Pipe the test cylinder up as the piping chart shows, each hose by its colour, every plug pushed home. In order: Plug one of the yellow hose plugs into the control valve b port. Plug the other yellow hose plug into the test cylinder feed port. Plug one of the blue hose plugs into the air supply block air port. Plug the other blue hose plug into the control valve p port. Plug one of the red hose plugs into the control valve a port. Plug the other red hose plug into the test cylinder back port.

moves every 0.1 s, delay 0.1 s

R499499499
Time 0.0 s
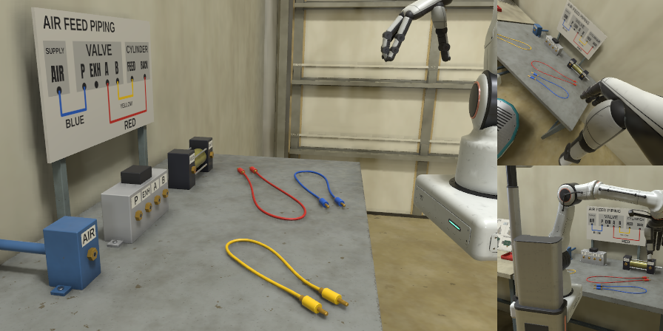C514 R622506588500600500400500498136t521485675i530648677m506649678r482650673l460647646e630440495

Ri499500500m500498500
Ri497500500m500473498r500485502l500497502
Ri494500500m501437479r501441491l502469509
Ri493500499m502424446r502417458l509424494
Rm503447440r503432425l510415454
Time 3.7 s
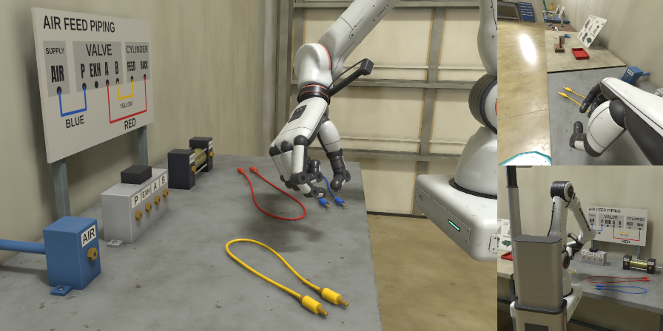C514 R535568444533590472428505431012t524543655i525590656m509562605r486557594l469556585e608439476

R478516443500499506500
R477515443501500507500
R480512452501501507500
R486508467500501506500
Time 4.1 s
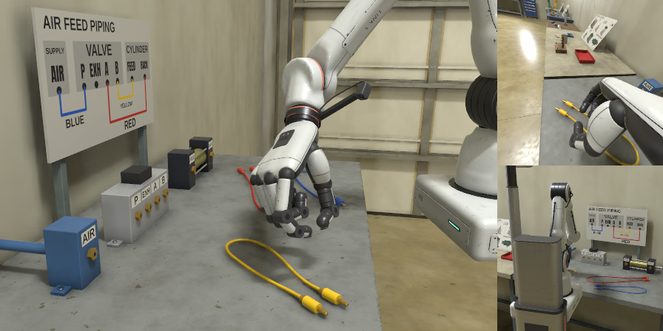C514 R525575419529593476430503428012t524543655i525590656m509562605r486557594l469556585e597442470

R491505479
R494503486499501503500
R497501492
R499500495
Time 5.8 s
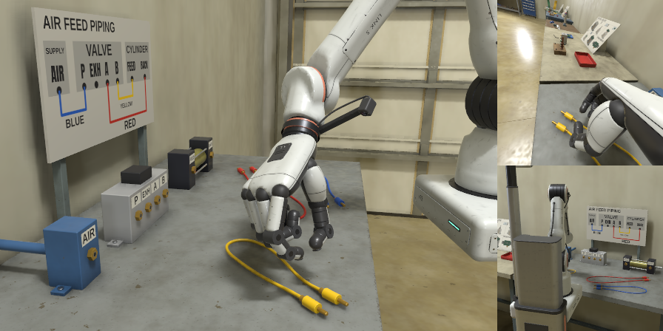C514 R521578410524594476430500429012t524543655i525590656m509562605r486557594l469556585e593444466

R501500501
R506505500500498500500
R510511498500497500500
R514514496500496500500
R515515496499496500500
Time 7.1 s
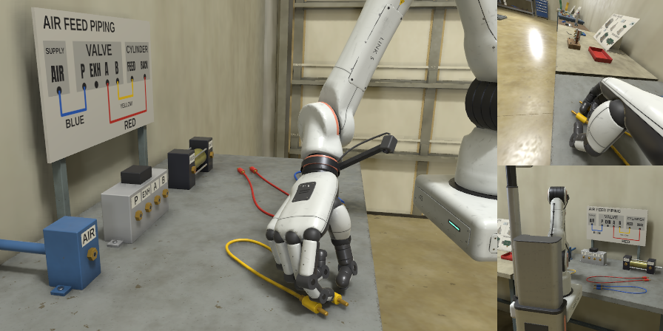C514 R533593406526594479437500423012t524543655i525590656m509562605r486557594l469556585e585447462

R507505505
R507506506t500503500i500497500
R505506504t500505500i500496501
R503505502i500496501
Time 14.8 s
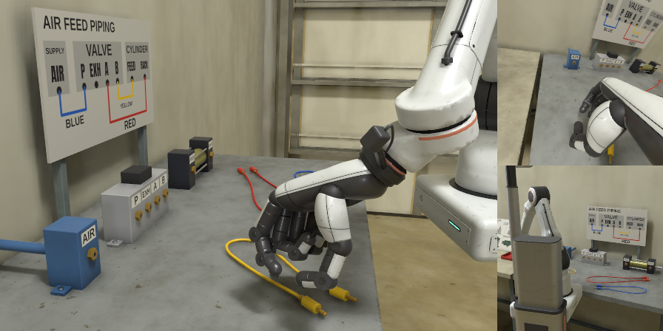C514 R511578389476594476427499568012t524543654i525590657m509562605r486557593l470555585e600447442

R500498501
hold
hold
R500498504501495495500
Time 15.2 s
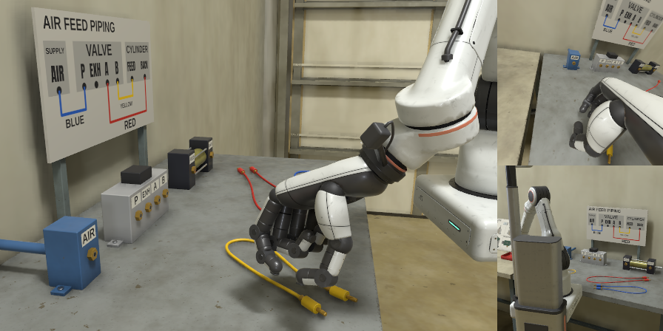C514 R512578389477594476427499568012t524543654i525590657m509562605r486557593l470555585e600446442

R500496506502489490500
R501495508503484487500
R502495508503481486500
R502495509501481487500
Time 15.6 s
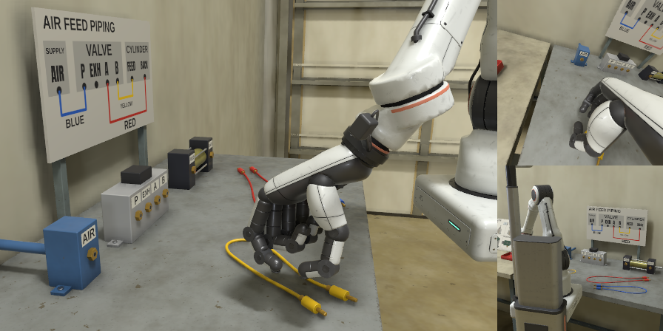C514 R513577391495597477416509554012t524543654i525590657m509562605r486557593l470555585e601445447

R502495509500481488500
R503496509500481490500
R504496509499481492500
R505496510498481493500
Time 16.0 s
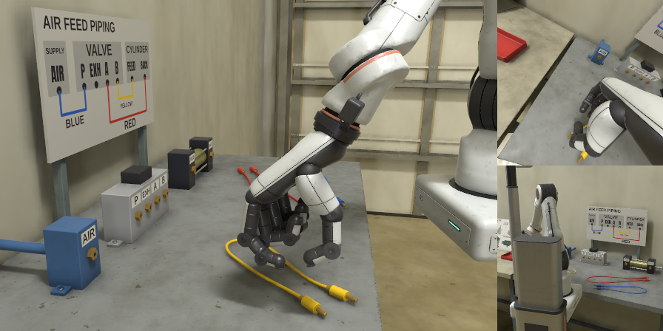C514 R515576394516597480408522531012t524543654i525590657m509562605r486557593l470555585e600443453

R504497510498480494500
R504498510497481495500
R505499510496481495500
R507499511496481497500
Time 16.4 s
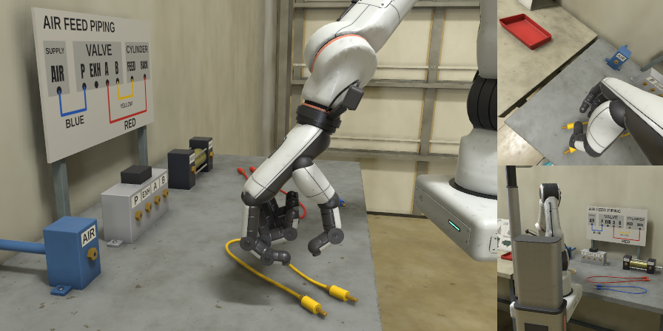C514 R518575399532594485405532499012t524543654i525590657m509562605r486557593l470555585e600442457

R507500511495481498500
R508500511494482499500
R508501511493482500500
R508501511493482501500
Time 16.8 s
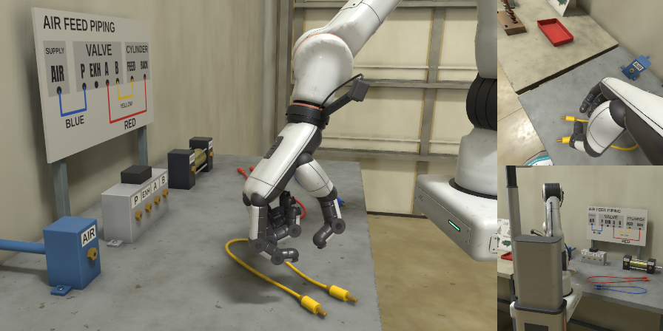C514 R521575403537592488411533469012t524543654i525590657m509562605r486557593l470555585e599442460

R508502511492482502500
R509503510491483503500
R510503510491483504500
R510503511490483505500
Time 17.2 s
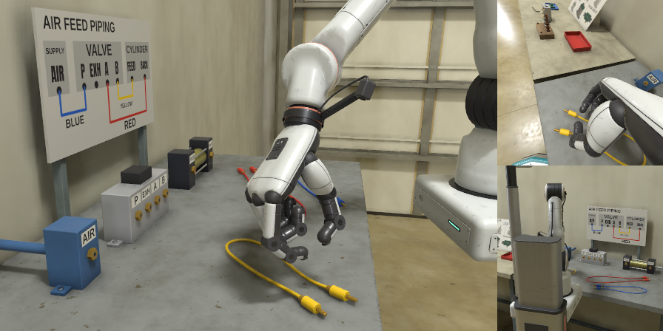C514 R524576407537592488420525446012t524543654i525590657m509562605r486557593l470555585e597442463

R510504511490484506500
R509504509490486507500
R508503507492490506500
R506502505494494504500
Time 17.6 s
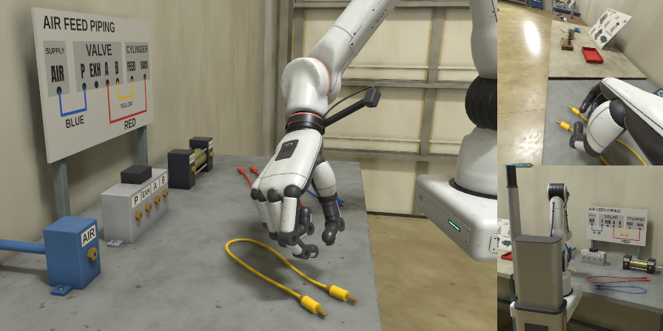C514 R527577411530594483435506424012t524543654i525590657m509562605r486557593l470555585e595443466

R505502503496496502500
R503501502498497501500
R502500502
R502499502499499500500
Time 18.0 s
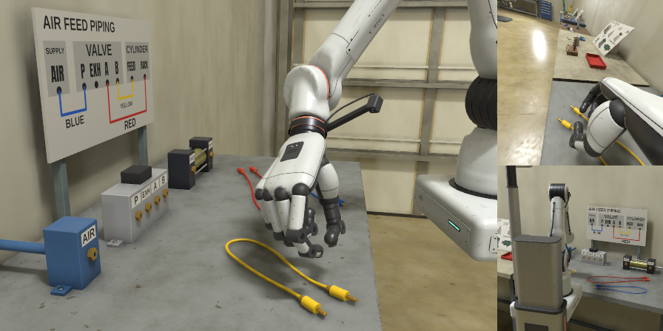C514 R529578412527594480439500420012t524543654i525590657m509562605r486557593l470555585e594443467

hold
hold
hold
R506511497500502500500
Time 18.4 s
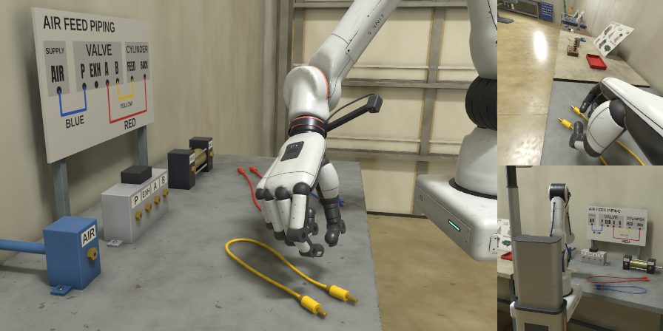C514 R529578412527594479440500420012t524543654i525590657m509562605r486557593l470555585e594443467

R510523493500503501500
R512528491500503501500
R510525491500503500500
R509521494
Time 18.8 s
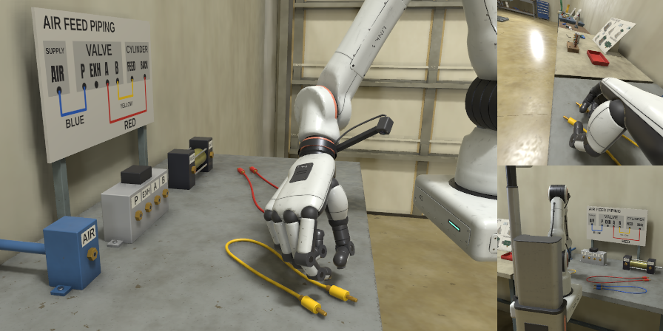C514 R532587409527594478437500422012t524543654i525590657m509562605r486557593l470555585e590445465

R507518497500501501500
R505512499
R503507499
R501503500
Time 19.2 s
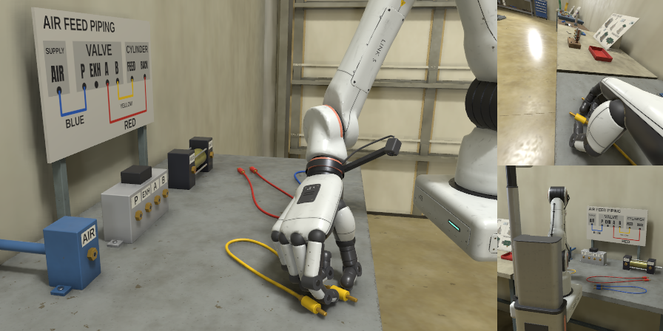C514 R535595407526594478436500423012t524543654i525590657m509562605r486557593l470555585e585447463

hold
hold
R500499501t500503501i500497500
R500500501t500505500i501495500
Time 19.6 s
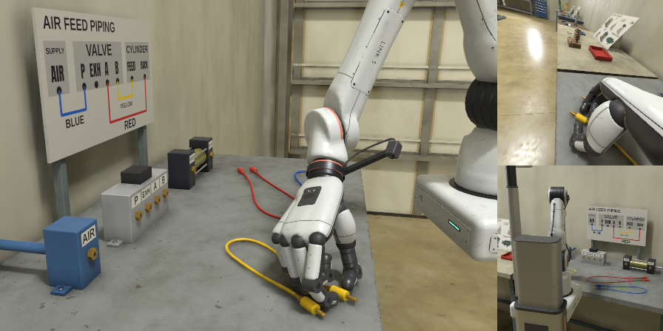C514 R535595407526594478436500423012t524543654i525590657m509562605r486557593l470555585e584448462

Ri501494500
Rt500503500i501494500
R501499500t500502500i500494500
Rt500502500i500494500
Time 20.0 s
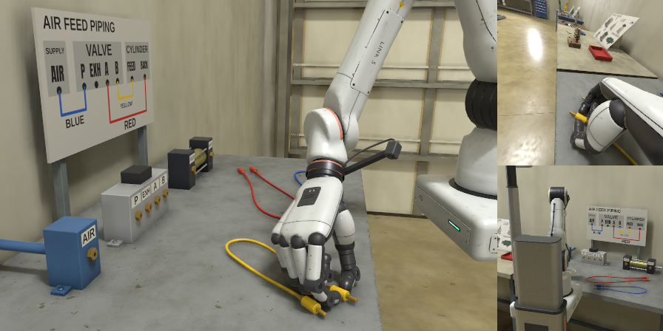C514 R535595407526594478436500423004t524548655i526584657m509562605r486557593l470555585e584448462

Rt500501499i500497498
Rt501507496i502492495m500500497r500501497l500501497
R500499501t502513493i503487492m500500495r500500496l501500496
R500497501t502515493i503486492r500500496l501501496
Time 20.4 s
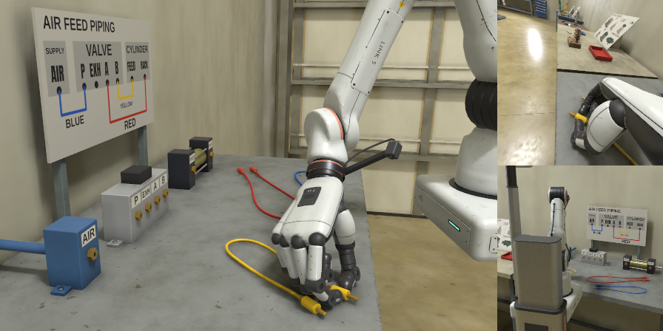C514 R535595407526594478436500423001t524549654i526581656m509562603r486557592l470556583e584448462

R500495501t502515494i502485493m500500495r500500496l501501496
R501493501m500500496r500500496
R501488501t502515494m500500496r500501496l500501497
R500483501i503486492m500500496r500501496l500501497
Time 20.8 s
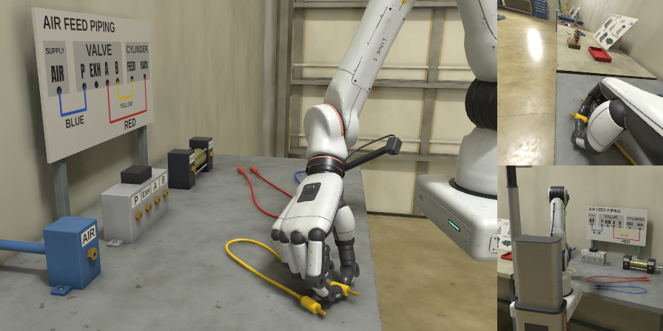C514 R535593407526594478436499423000t524550654i526580657m509562597r486557586l470557578e586447463

R499479503m500500496r500501496l500501497
R498476505m500500496r500501496l500501497
R497477505m500501496l500501497
R496481504r499502498
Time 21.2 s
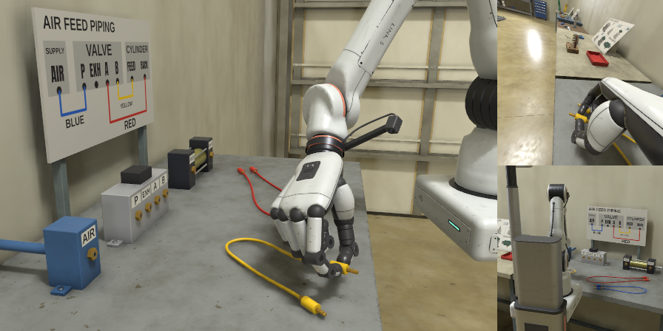C514 R534584408525594478436499423000t524550654i526580657m509562592r486558582l470558574e593444465

R498489502
R500496501m500501499r499502499
hold
hold
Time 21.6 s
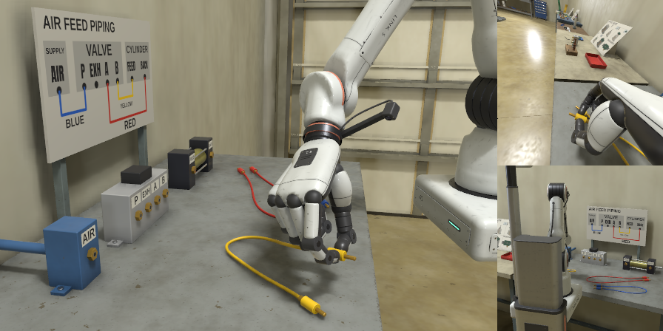C514 R533580409526594478436499423000t524550654i526580657m509563590r485560580l469559573e597442466

hold
R495499509503507496500
R490498518505515491500
R488497525506520489500
